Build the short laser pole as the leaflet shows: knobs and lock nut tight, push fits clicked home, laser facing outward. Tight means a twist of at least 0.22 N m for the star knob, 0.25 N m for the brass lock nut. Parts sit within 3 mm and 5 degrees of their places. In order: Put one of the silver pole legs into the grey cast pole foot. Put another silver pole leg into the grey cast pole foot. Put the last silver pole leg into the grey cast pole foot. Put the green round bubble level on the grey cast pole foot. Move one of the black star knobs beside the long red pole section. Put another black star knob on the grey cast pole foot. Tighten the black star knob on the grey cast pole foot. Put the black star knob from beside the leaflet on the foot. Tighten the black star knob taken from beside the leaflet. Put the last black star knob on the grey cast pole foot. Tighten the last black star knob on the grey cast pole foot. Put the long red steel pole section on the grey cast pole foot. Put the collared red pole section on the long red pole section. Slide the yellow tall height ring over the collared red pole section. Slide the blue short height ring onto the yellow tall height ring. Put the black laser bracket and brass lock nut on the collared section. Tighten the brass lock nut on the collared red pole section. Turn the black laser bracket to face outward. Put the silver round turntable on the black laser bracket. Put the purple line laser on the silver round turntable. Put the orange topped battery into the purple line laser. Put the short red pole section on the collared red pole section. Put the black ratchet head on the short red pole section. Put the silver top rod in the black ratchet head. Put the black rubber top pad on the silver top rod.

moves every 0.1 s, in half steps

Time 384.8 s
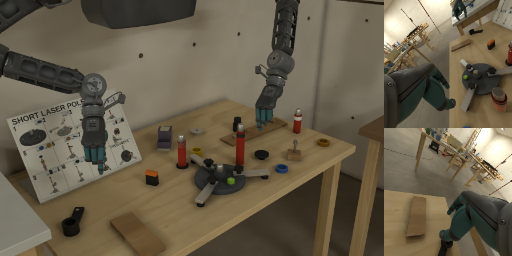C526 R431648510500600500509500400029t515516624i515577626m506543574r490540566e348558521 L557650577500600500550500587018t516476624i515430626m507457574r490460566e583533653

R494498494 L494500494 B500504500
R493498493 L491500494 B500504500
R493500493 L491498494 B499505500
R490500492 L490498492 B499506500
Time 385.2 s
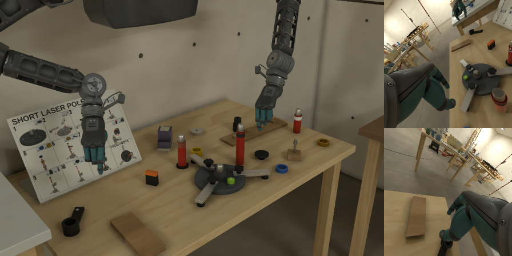C526 R430647510500600500509500400029t515516624i515577626m506543574r490540566e349557520 L556650577500600500550500587018t516476624i515430626m507457574r490460566e584533654

R489500493 L489500493 B500508500
R488500489 L490500487 B500508500
R485500488 L485500488 B500509500
R483500487 L484500489 B500510500
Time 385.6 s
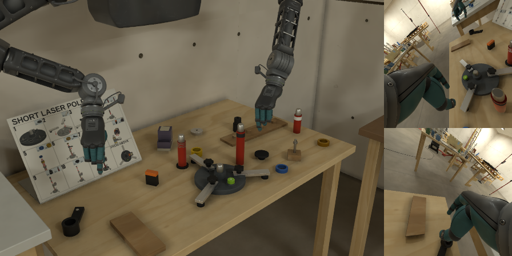C526 R430648510500600500509500400029t515516624i515577626m506543574r490540566e351554519 L556650577500600500550500587018t516476624i515430626m507457574r490460566e587535655

R486500485 L484500486 B500511500
R484500486 L483500484 B500511500
R482500486 L481500484 B499512500
R481500484 L481500484 B499512500
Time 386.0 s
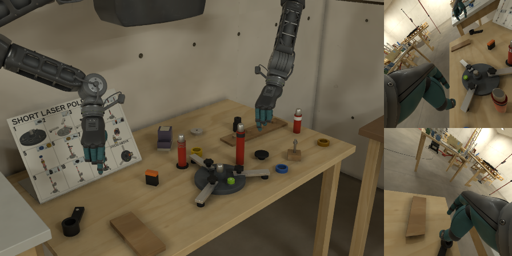C526 R431648511500600500509500400029t515516624i515577626m506543574r490540566e354550519 L556650577500600500550500587018t516476624i515430626m507457574r490460566e591538657

R479500485 L480500487 B500513500
R478498480 L480498479 B500514500
R478500480 L478500480 B500515500
R478500483 L477500482 B500515500
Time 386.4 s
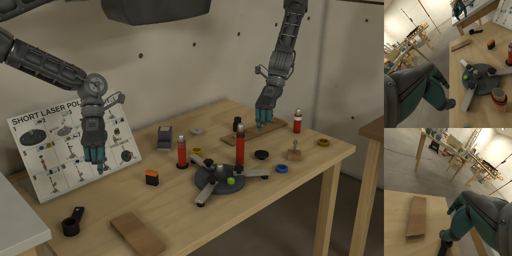C526 R431648510500600500509500400029t515516624i515577626m506543574r490540566e358544516 L557650577500600500550500587018t516476624i515430626m507457574r490460566e596542659

R477500479 L477500482 B499515500
R476500480 L476498480 B499515500
R474500481e509474461 L474500481 B500516500
R476500477e513474457 L476500477 B500517500
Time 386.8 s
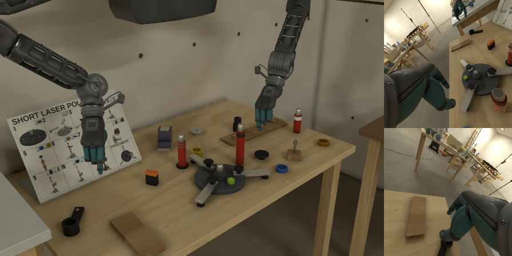C526 R431647510500600500509500400029t515516624i515577626m506543574r490540566e364538513 L557650577500600500550500587018t516476624i515430626m507457574r490460566e600547662

R475500478e516474454 L476500480 B499517500
R474500481 L474500481 B499517500
R475500478 L475500478 B500517500
R475500475 L475498475 B500517500
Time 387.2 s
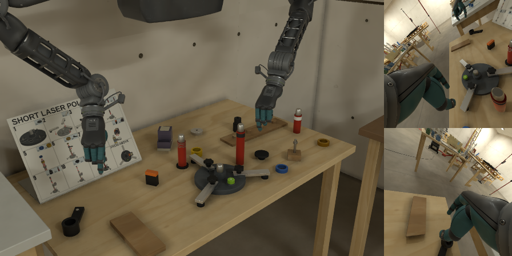C526 R431648510500600500509500400029t515516624i515577626m506543574r490540566e375532507 L557650577500600500550500587018t515476624i515430626m507457574r490460566e605553665

R475500478 L474498476 B500517500
R473500479 L473500479 B500517500
R475500478 L475500478 B499517500
R475500478 L475500478 B499517500
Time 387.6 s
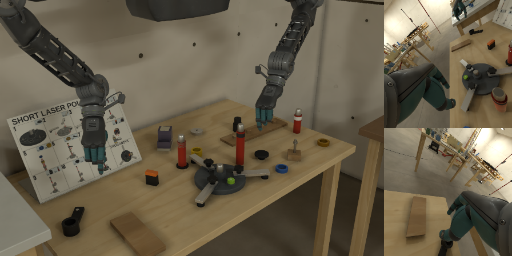C526 R431648511500600500509500400029t515516624i515577626m506543574r490540566e387527501 L557650577500600500550500587018t516476624i515430626m507457574r490460566e609558667

R473500479e523480472 L473500479 B500517500
R475498475e523482476 L476500477 B500517500
R475498478e523484476 L476500480 B499516500
R475500483e524486478 L474500481 B499516500
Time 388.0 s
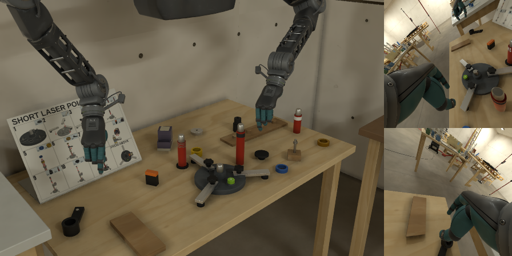C526 R431647511500600500509500400029t515516624i515577626m506543574r490540566e398523500 L557650578500600500550500587018t516476624i515430626m507457574r490460566e612564668

R476500480e522488479 L473500479 B500516499
R479500478e520488483 L479500478 B500515499
R477500482e517490485 L478500480 B500515500
R475500483e514490489 L475500483 B500515501
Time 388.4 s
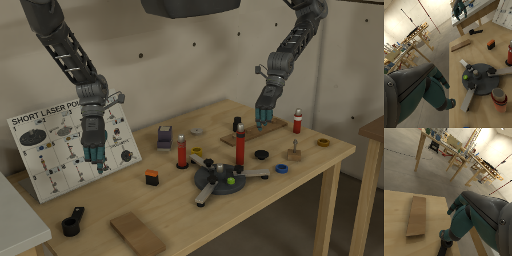C526 R430647511500600500509500400029t515516624i515577626m506543574r490540566e408520500 L557650577500600500550500587018t516476624i515430626m507457574r490460566e615569669

R481500481e513492490 L479500482 B499514500
R481500484e514492492 L481500484 B499513500
R479500485 L479500485 B500512500
R482500483 L483498484 B500512500
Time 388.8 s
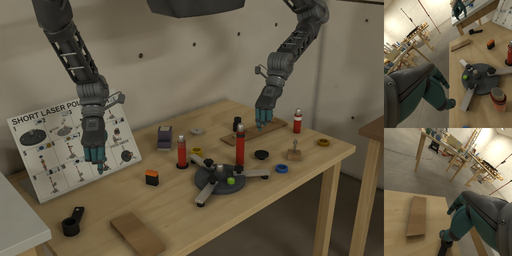C526 R431648511500600500509500400029t515516624i515577626m506543574r490540566e415518502 L557650577500600500550500587018t516476624i515430626m507457574r490460566e617574669

R483500484 L483498484 B500512500
R483500487 L483500487 B500511500
R487498487 L484500486 B499510500
R485500488 L487500487 B499509500
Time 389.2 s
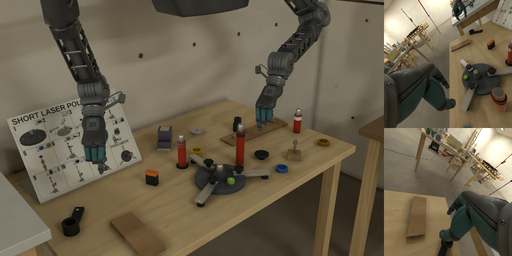C526 R431647511500600500509500400029t515516624i515577626m506543574r490540566e420517504 L557650577500600500550500587018t516476624i515430626m507457574r490460566e619577670

R486500492 L488500491 B500508500
R489500490 L490500492 B500507500
R491500489 L490500492 B500506500
R491500494 L489500493 B500506500
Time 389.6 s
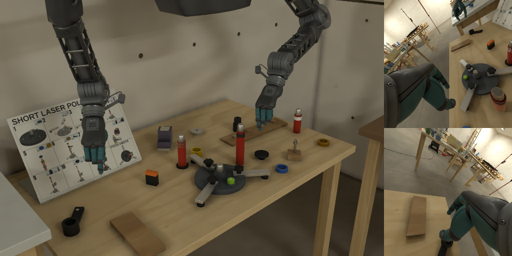C526 R431648511500600500509500400029t515516624i515577626m506543574r490540566e423516506 L557650578500600500550500587018t516476624i515430626m507457574r490460566e620579670

R493500493e493494504 L493500493 B500505500
R494500494e490494506 L495500496 B500504500
R495500496 L495500496 B500503500
hold
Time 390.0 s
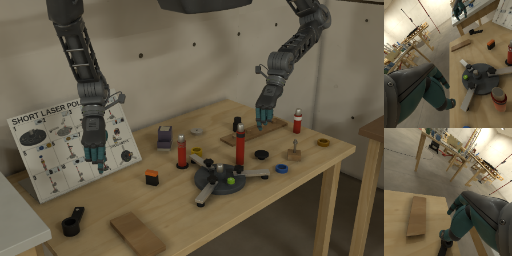C526 R431648511500600500509500400029t515516624i515577626m506543574r490540566e423515508 L557650577500600500550500587018t516476624i515430626m507457574r490460566e620579670

R500500500 L499502498
L497500499
hold
R500500500
hold
